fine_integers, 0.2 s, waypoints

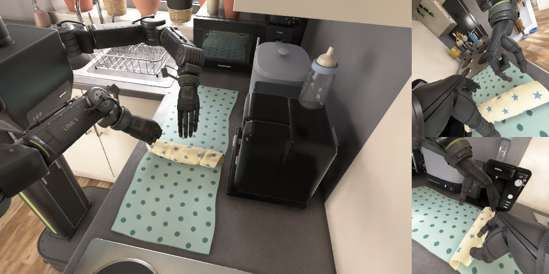R 451 -8 102, -2 43 -90, 100 2 -1, 13, tips 12 21 105, 13 57 105, 6 36 62, -8 34 55, -18 33 50. L 538 36 121, 1 -14 -99, -21 97 -14, 81, tips 13 11 103, 18 -89 104, 3 -90 105, -10 -90 102, -23 -87 86. Camera 709 -511 615, -13 71 -69, 98 21 3
45083,-784,10184,-19572,-19822,-4248,1295,1238,2141,10462,1290,5747,10540,553,3644,6237,-819,3367,5538,-1786,3313,5027,53849,3644,12091,3330,-31084,2187,8060,1261,1057,10322,1783,-8922,10419,313,-8962,10542,-1032,-8985,10202,-2334,-8670,8640

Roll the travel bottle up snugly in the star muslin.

44922,-1533,11124,-19574,-19826,-4251,3608,1238,441,10462,1290,7447,10540,550,3636,6237,-821,3359,5537,-1777,3314,5035,53355,4362,13221,3326,-31084,2196,8060,1265,1085,10322,1720,-8945,10429,332,-8999,10475,-1032,-9006,10196,-2362,-8846,8615
